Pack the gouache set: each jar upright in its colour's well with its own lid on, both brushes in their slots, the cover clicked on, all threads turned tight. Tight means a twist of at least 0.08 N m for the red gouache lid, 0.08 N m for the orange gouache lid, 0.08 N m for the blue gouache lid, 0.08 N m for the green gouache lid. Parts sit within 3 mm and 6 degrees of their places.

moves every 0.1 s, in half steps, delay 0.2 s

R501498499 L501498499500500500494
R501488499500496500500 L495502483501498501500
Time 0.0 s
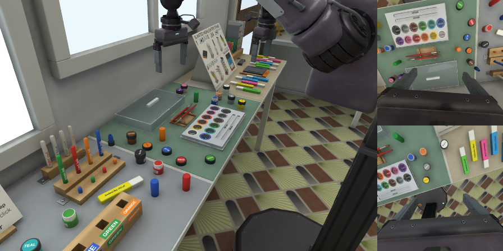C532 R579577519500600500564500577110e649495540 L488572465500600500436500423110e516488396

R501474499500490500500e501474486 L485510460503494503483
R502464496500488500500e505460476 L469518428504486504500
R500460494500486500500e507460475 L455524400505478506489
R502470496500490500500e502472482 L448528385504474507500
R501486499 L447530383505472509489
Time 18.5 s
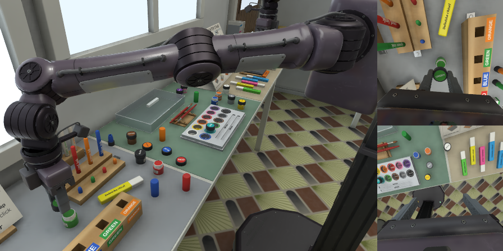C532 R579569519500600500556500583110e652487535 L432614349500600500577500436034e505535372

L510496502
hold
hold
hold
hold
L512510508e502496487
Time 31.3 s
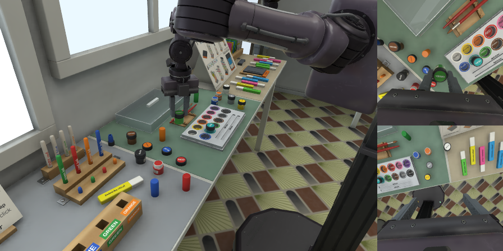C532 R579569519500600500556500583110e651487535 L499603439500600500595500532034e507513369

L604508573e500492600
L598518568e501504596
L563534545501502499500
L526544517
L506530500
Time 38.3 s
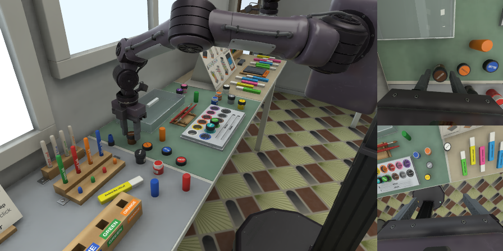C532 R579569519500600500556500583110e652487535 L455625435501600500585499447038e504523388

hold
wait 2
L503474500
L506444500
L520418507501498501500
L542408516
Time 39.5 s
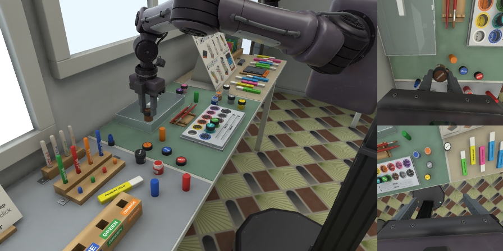C532 R579569519500600500556500583110e652487535 L472604443500600500586500449034e506513380

L617498550501496499500
L615500549501496499500e499496544
L615500552500496500500e506476560
L615498552499496499500e508476568
L614500550500496497500e510492573
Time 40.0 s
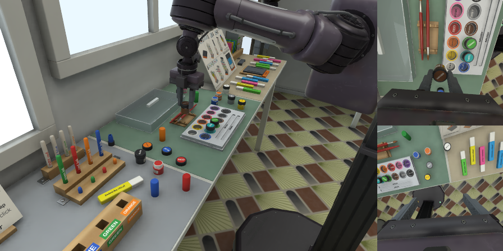C532 R579569519500600500556500583110e651487535 L504604457499600500588501452034e505512386

L611508550501496499500
L603516544
L568532527500498500500
L529542511
L507528502
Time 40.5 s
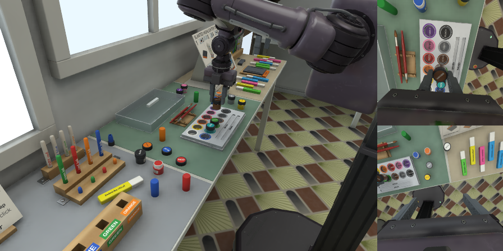C532 R580569519500600500556500583110e651487535 L534607471500600500589500454034e508510406

L500508497
hold
hold
hold
hold
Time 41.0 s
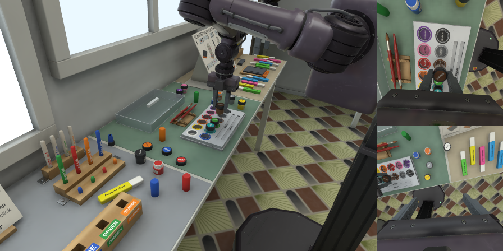C532 R579569519500600500556500583110e651487535 L535612472500600500589500455034e509514410

hold
L497498497
hold
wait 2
L501528499
L501554499
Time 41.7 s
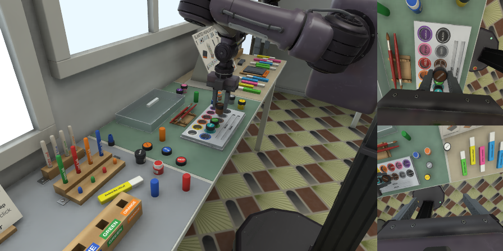C532 R579569519500600500556500583110e651487535 L535612472500600500589500455034e509514410

L501554499
L501542499503500500510
L503522497503500500507
hold
hold
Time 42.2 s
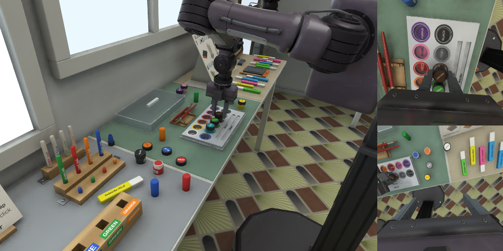C532 R579569519500600499556500583110e651487535 L535624472500600500589500455034e508520412

hold
hold
hold
hold
L500470497
L500444497
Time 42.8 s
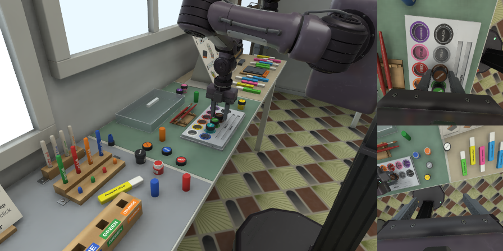C532 R579569519500600499556500583110e651487535 L535624472500600500589500455041e508520412

L501446499e503468492
L498462491e503476492
L473470459e493480457
L451470423
L440470405
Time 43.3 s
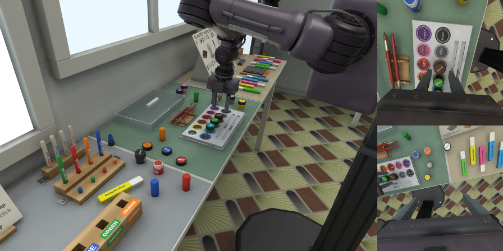C532 R580569519500600500556500583110e651487535 L535614471500600501589500455041e508514409

L442470404
L455476424
L470484449497500500500
L486492475
L497496494
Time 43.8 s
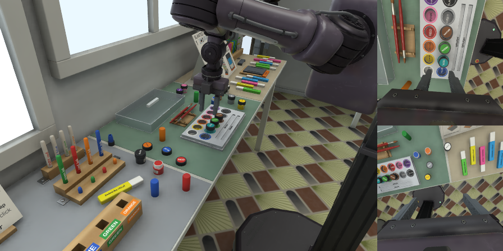C532 R579569518500600500556500583110e651487535 L521606449500600501589500455041e506511381

hold
hold
hold
R503490497e496490501 L501490499e501488504
R501474499e494476500 L501476499e500474503
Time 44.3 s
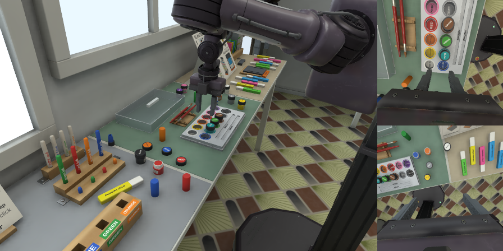C532 R579569519500600499556500583110e651487535 L518605446500600500589500455041e506511378

R501460499e496464498 L503460500e500462503
R501450499e497458497 L504450499e501458501
R503452497e496458498 L501450499e500458500
R503456497e496460501 L501456499e500460503
R501462499e496462501 L501462499e498462504
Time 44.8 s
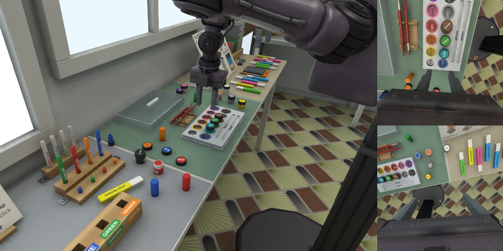C532 R579561519500600500556500583110e652479535 L519597446500600500589500455041e507503378

R500462500e496462501 L501462499e498462504
R503462500e494460500 L500462500e500462503
R503460500e496460501 L501460499e500462503
R503468497e494464503 L503468497e497464506
R503484497e493476504 L503484500e498476507
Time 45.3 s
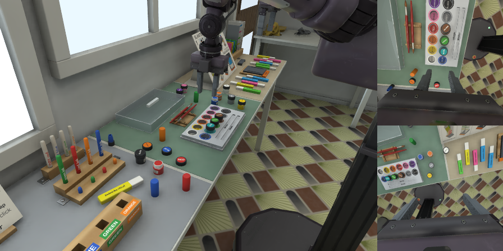C532 R579549519500600500556500583110e652468535 L518586446500600500589500455041e507492378

R501496499
hold
L501496499
hold
hold
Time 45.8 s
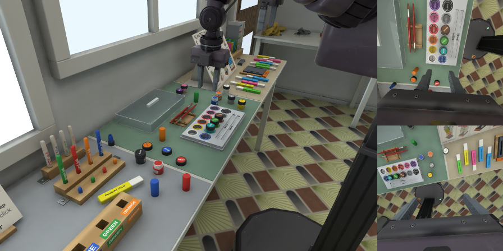C532 R579545519500600499556500583110e651463535 L518582446500600500589500455041e506487378

B502496500
B505486500
B509474500
B514462500
B517453500
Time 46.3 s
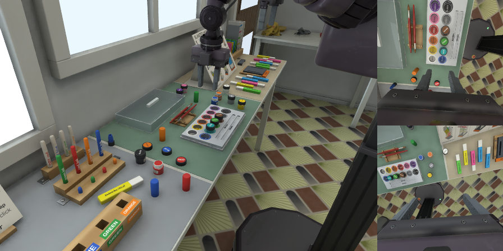C532 R580545520500600500556500583110e652463538 L519582447500600500589500455041e507487381

B520446500
B521443500
B521443501
B519446501
B518451500
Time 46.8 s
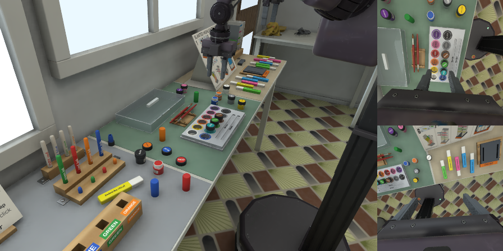C532 R590545548500600499556500583110e662463564 L529582476500600500589500455041e517487407

B515458500
B512468500
B507479500
hold
R498496489503498500500
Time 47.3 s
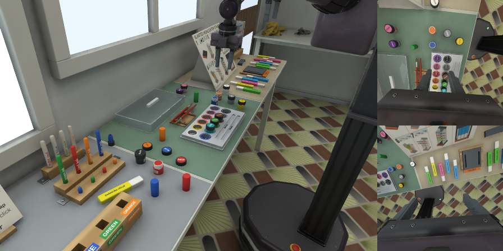C532 R599545574500600499556501583110e671463590 L539582501500600499589500455041e526487432

hold
hold
hold
hold
hold
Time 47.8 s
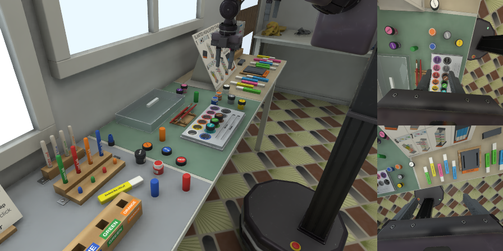C532 R599545573500600501555499583110e672463591 L539582501500600500589500455041e527487434

hold
hold
hold
L484506479500490500500
L465514462500478500503
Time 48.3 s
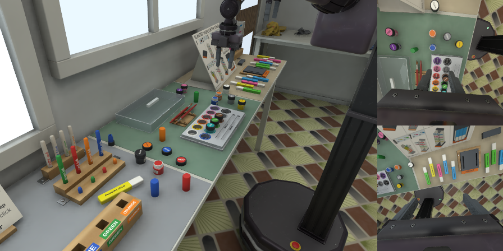C532 R600545575500600500555500583110e672463591 L539582502500600500589500455041e527487434

L443522438500464500500
L427528418500450500505
L420532410500438500500
L419534409501430501500e523528436
L419532412500426503500
